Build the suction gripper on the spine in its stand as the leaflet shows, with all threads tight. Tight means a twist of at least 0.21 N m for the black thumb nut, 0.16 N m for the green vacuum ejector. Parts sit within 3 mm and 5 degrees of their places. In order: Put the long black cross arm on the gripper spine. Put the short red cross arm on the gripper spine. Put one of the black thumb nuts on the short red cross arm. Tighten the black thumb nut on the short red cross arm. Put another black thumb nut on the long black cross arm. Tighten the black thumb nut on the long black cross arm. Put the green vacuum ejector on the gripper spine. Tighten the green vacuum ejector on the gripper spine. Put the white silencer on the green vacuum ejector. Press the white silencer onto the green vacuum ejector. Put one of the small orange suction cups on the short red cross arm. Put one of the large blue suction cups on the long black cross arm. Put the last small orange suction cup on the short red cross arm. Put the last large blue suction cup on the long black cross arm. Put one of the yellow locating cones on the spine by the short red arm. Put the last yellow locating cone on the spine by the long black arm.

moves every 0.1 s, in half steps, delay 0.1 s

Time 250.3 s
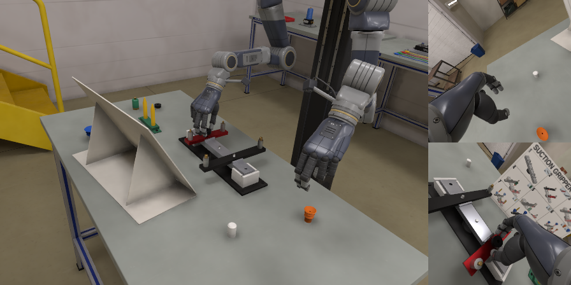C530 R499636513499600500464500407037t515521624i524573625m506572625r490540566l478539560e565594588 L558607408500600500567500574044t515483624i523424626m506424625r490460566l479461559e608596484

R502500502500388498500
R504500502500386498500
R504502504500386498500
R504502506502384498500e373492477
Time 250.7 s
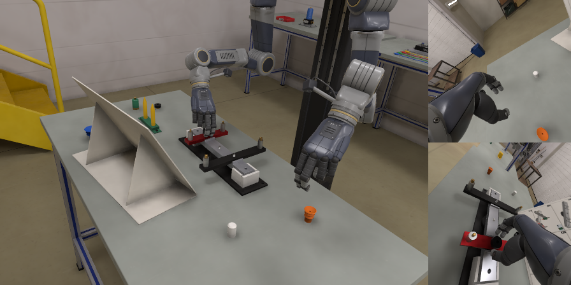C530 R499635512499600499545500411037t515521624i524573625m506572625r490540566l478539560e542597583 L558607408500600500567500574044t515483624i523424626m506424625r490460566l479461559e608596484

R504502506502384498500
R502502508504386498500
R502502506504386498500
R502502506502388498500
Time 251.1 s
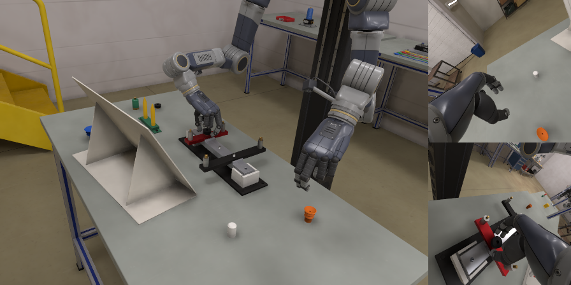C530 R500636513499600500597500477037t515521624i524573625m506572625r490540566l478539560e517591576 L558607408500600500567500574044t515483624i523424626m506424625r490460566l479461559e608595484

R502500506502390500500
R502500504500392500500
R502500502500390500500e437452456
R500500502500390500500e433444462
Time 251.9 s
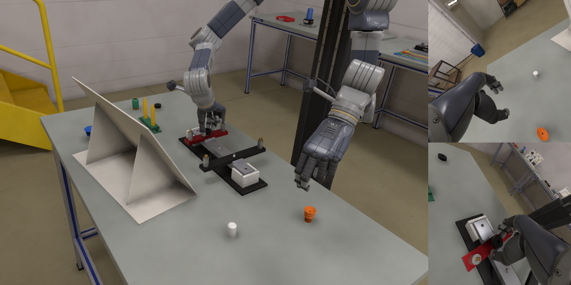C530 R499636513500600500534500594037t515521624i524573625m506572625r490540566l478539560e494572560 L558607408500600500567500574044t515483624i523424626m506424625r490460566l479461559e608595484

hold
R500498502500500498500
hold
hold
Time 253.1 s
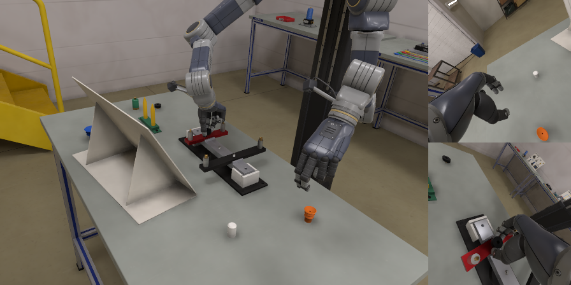C530 R500636513500600500545500589024t514525624i524564625m507563626r490540566l478539560e490569560 L558607408500600500567500574044t515483624i523424626m506424625r490460566l479461559e608596484

R500500502498584500500t502521494i498492497m499491495e501516540
R502500502500604500500t503521494i498490497m499489495r500500497l501500497
R502498504500612500500r500500497
R502498504498612500500i499489497l501500498
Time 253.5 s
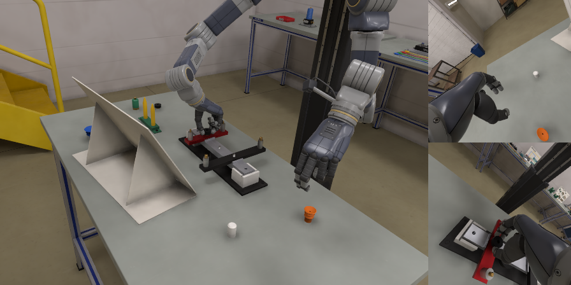C530 R500636513499600501589500546021t514528624i523564625m506563625r490540563l479539557e491572568 L558607408500600500567500574044t515483624i523424626m506424625r490460566l479461559e608596484

R502498504498612500500i499490497r500500497l500500498e550548585
R502500502500612500500r500500497l500500498
R502500502500612500500
R502500504500610500500t505521494r499501497l500501498
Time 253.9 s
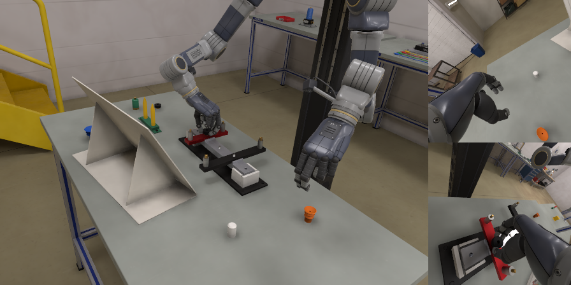C530 R500636513500600500589500454020t513528624i524563625m505563625r491540559l479539554e508586590 L558607408500600500567500574044t515483624i523424626m506424625r490460566l479461559e608596484

R502500504500602500500
R504500504500592500500
R504500502500584502500t505520494r500501499l500501498
R502498500502574502500
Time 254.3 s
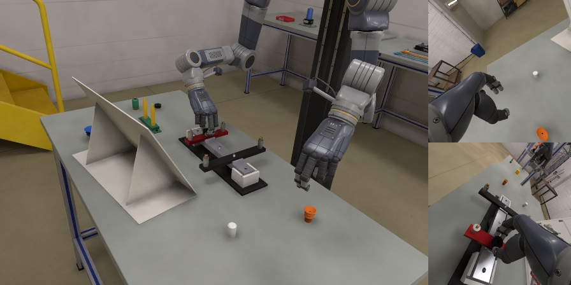C530 R499636513500600499537499407020t513528624i524564625m505563625r490541557l478541552e540596589 L558607408500600500567500574044t515483624i523424626m506424625r490460566l479461559e608596484

R502498500502568502500
R502500500500572502500i498489497r500502499l500501500
R504500500502586500500
R504500502502598500500
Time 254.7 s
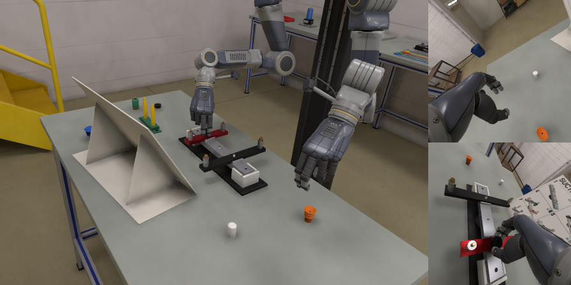C530 R499636513501600499479500402020t515527624i524564625m505562625r490543556l478542551e572590568 L558607408500600500567500574044t515483624i523424626m506424625r490460566l479461559e608596484

R504500502502602500500m500492497e617406407
R504500502502600502500
R504500502504592502500e567386402
R504500502504582500500e538398415
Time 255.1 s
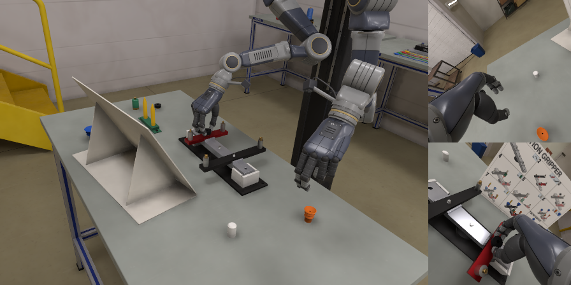C530 R499636513501600500418500443020t515528624i524564625m505562625r490543556l478542551e592568548 L558607408500600500567500574044t515483624i523424626m506424625r490460566l479461559e608595484

R504502502502574500500e512394408
R504500502500560502500e493392406
R504500498502546502500e490430442
R504500498502540500500e495474480
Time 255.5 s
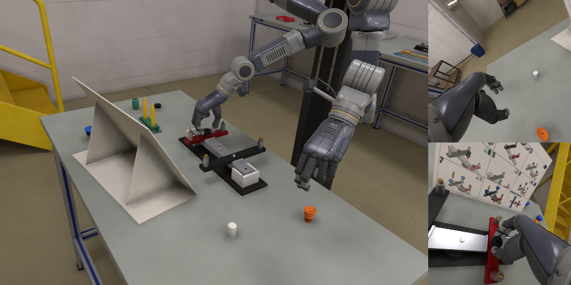C530 R499636513500600500401500486020t515528624i524564625m505562625r490543556l478542551e593549531 L558608408500600500567500574044t515483624i523424626m506424625r490460566l479461559e608596484

R504500500500538500500e498496498
R502500500500538500500e500512508
R502500498500546500500t502520494i498489496e499536520
R502500498500564500500e489562530
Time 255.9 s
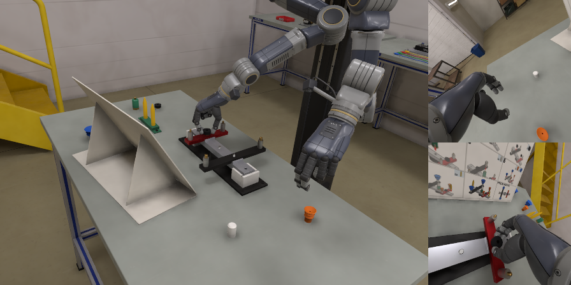C530 R499636513500600499402500518020t514528624i524564625m505562625r490543556l478542551e593552533 L558607408500600500567500574044t515483624i523424626m506424625r490460566l479461559e608595484

R500500500500578500500e469572523
R500500500500592500500e444570507
R500500500502604498500e423554480
R500500500502598498500e419528464
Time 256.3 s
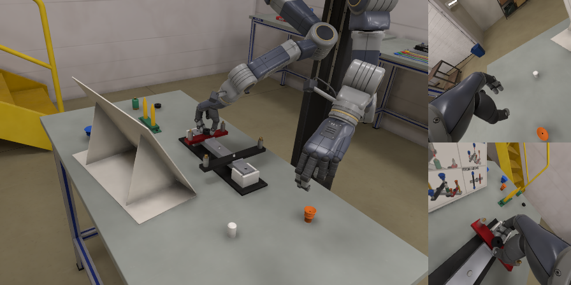C530 R499636513500600500435500576020t512528624i523563625m505562625r490543556l478542551e582565534 L558607408500600500567500574044t515483624i523424626m506424625r490460566l479461559e608596484

R500500502500582498500e429504458
R500500502500554500500t506520494
R500498502500522500500
hold
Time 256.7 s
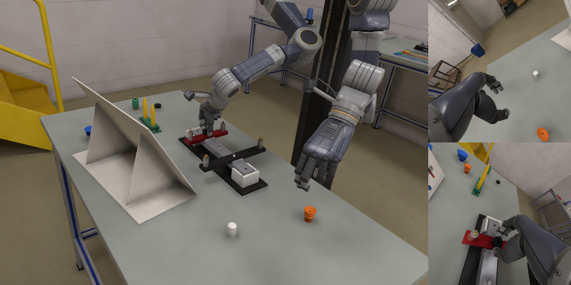C530 R499636513500600500471500596020t512528624i523563625m505562625r490543556l478542551e572565527 L558608408500600500567500574044t515483624i523424626m506424625r490460566l479461559e608596484

R500500502
hold
Rt506527490i498486495m500488495e496508506
Rt507528490e494520514
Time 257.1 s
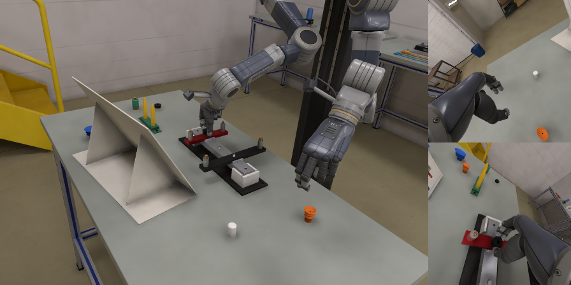C530 R499636513500600500471500596020t513528624i523563625m505562625r490543556l478542551e572565527 L558607408500600500567500574044t515483624i523424626m506424625r490460566l479461559e608596484

Ri498485495e494526518
Rt504516495i499492497m500493497e494524518
R500500502500496500500t500501500i500499500m500499500
R500500502500494500500t500499500i500501500m500501500
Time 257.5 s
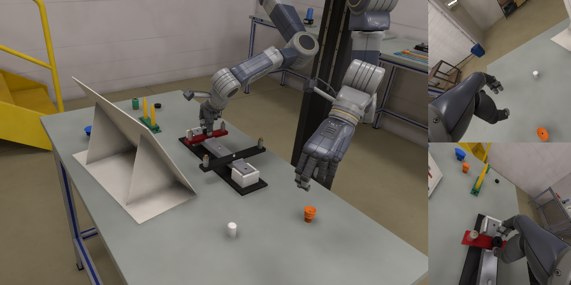C530 R499636513500600500471500596021t513527624i524564625m505562625r490543556l478542551e571570531 L558607408500600500567500574044t515483624i523424626m506424625r490460566l479461559e608595484

R500500502500492500500t500498500i500503500m500503500
R500500502500480500500t500497500i500504500m500504500
R502500502500458498500t501494500i500506500m500509500r500499502l500499501
R504500502500430498500t502495500i500505500r500498504l501498503
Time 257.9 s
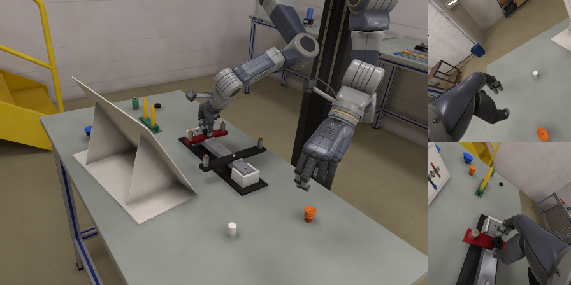C530 R499636513500600500455500589030t513523624i524569625m505568625r490543556l478542551e574572535 L558608408500600500567500574044t515483624i523424626m506424625r490460566l479461559e608595484

R504500504498406500500t502498500m501505500r500497505l501498506
R502500506498392500500i500502500m501501500r500499506l500499504
R502500506500388500500l500500502
R500500504500392500500r500501503l500500502e486554638
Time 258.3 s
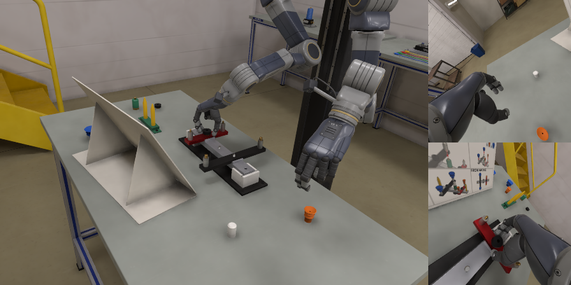C530 R500636513500600500410501543037t514521624i524572625m506573625r490540563l478540556e581580553 L558607408500600500567500574044t515483624i523424626m506424625r490460566l479461559e608595484

R500498500500402500500r500500502
R500496498500410500500
R502498500500412500500r500499501l501500501
R502500502500410500500
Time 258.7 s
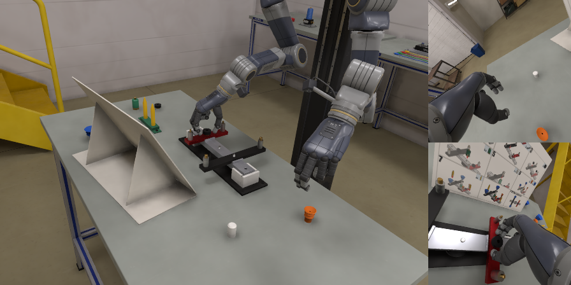C530 R499636513500600500404500472037t515521624i524573625m506573625r490541565l478540558e577589578 L558607408500600500567500574044t515483624i523424626m506424625r490460566l479461559e608596484

R502500504500410500500r500500501
R502500504500410500500l500499501
R502500504500410498500
R502500502500402498500
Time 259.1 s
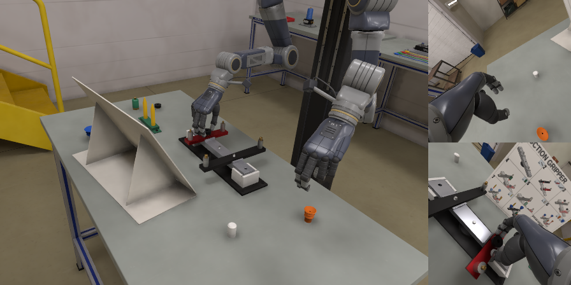C530 R499636513500600501450500413037t515521624i524573625m506573625r490540566l479539559e567593588 L558607408500600500567500574044t515483624i523424626m506424625r490460566l479461559e608596484

R502500502500392498500
R502500502500386498500
R504502502500384498500
R504502504500386498500
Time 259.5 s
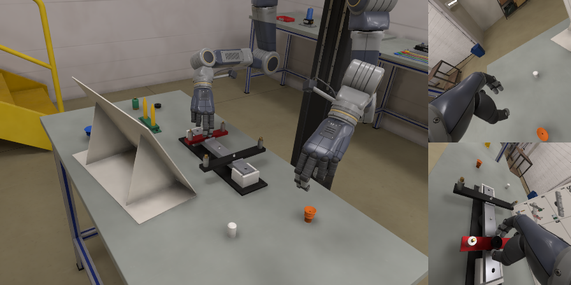C530 R499636513499600500530500405037t515521624i524573625m506573625r490540566l479539560e547596584 L558607408500600500567500574044t515483624i523424626m506424625r490460566l479461559e608596484

R504502506502386498500e375492477
R504502508502386498500
R502504510502386498500
R504502506504386498500
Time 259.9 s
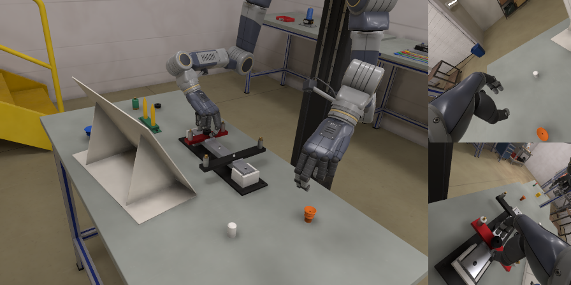C530 R500636513499600499592500461037t515521624i524573625m506573625r490540566l479539560e522593578 L558607408500600500567500574044t515483624i523424626m506424625r490460566l479461559e608596484

R502500504504388498500
R502500504502388500500
R502500504500388500500e439456450
R502498504500388500500e437450458
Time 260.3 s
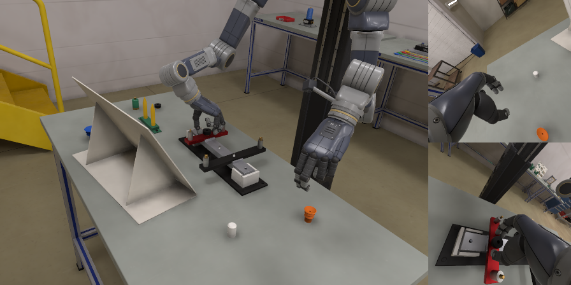C530 R500636513500600500590500543037t515521624i524573625m506573625r490540566l479539560e506584567 L558607408500600500567500574044t515483624i523424626m506424625r490460566l479461559e608596484

R500498504500388500500e439446462
R498500504500402500500e449450467
R498500502500424498500e459454473
R500500502500454498500
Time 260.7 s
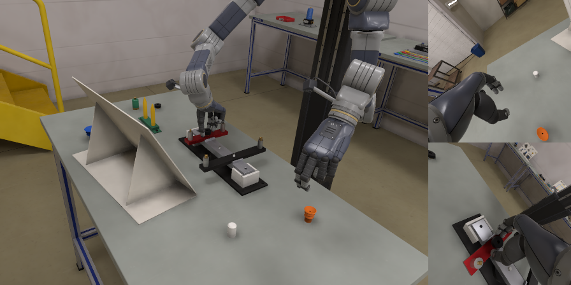C530 R499636513500600500538500592037t515521624i524573625m506573625r490540566l479539560e495574560 L558607408500600500567500574044t515483624i523424626m506424625r490460566l479461559e608595484

hold
R502498504500498500500
hold
Rt500502500i500498500m500497500
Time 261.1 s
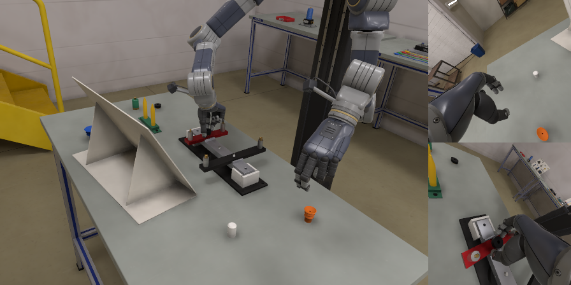C530 R499636513500600500531500595037t515521624i524573625m506573625r490540566l479539560e494573560 L558607408500600500567500574044t515483624i523424626m506424625r490460566l479461559e608595484

R502500502500502500500t500505500i500496500m500495500e492492496
R502498500500504500500i500496500m500495500e490488496
R500498502500506502500t500504500i500496500m500495500e490490498
R502498502500506500500t500504500i500496500m500495500e492492500
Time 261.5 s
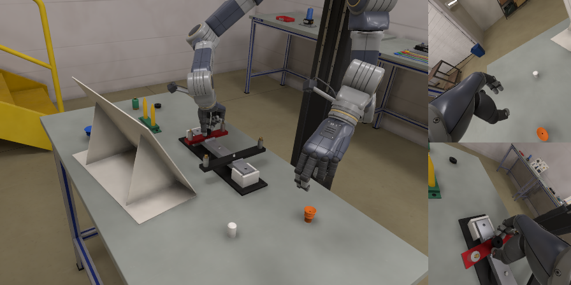C530 R499636513500600500533500594028t515525624i524569625m506568625r490540566l479539560e493571560 L558607408500600500567500574044t515483624i523424626m506424625r490460566l479461559e608596484

R502498502500506500500t500501500i500496500m500495500e492492498
R500498504500508500500t500499500i500496500m500497500e492490500
R500500504500526500500t501503500i500499500m500498499e488486506
R502500502500552500500t501512497i499497499m500495497r500500498l500501499
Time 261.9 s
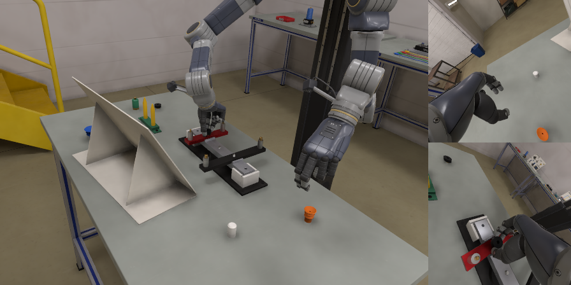C530 R500636513500600500539500592025t514525625i524565625m506564626r490540566l479539560e491570560 L558607408500600500567500574044t515483624i523424626m506424625r490460566l479461559e608596484

R502500502498580500500t502521494i499494498m499492496r500500497l501500497e499514536
R502500502498600500500t503523493i499491497m499490496l501500497
R502500504500610500500m499490496r500500497l501501497
R502500504500614500500r500500497l501500497
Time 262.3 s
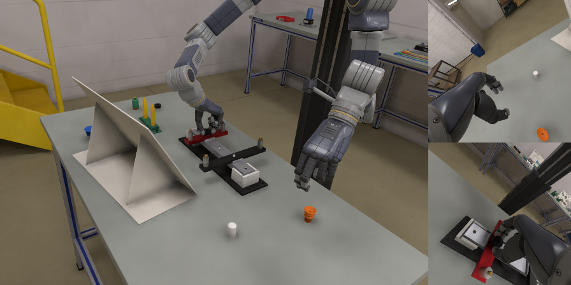C530 R500636513500600500591500541021t514528624i524564625m506563625r490540563l479539556e492575571 L558608408500600500567500574044t515483624i523424626m506424625r490460566l479461559e608595484

R502500502500612500500r500500497l500500498e548548583
R504500502498612500500t504521493r500500497l500500498
R504500502498612500500
R502498502500612500500t505521493r500501497l500501498
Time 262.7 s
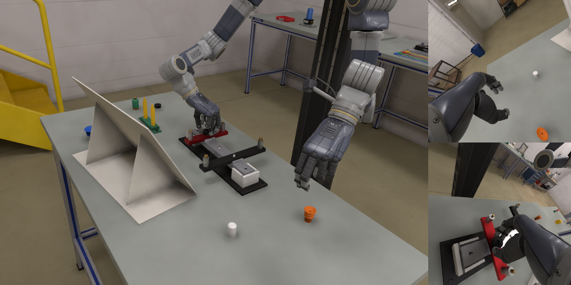C530 R500636513500600500591500459020t513528624i524564625m505563625r491540559l479540553e507586589 L558607408500600500567500574044t515483624i523424626m506424625r490460566l479461559e608596484

R504500502500606500500e631552534
R504500502500596502500
R506500502500588502500i498490497r499501499l500501499
R504498500500582500500
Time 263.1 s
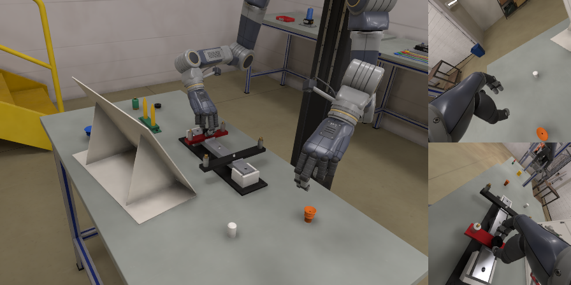C530 R499636513500600500546500411020t514529624i524565625m505563625r491541557l479541552e529594593 L558607408500600500567500574044t515483624i523424626m506424625r490460566l479461559e608596484

R502498498500576500500e661490398
R502498498502580502500r500501499
R504500500502592502500
R504500502502598500500e630426409
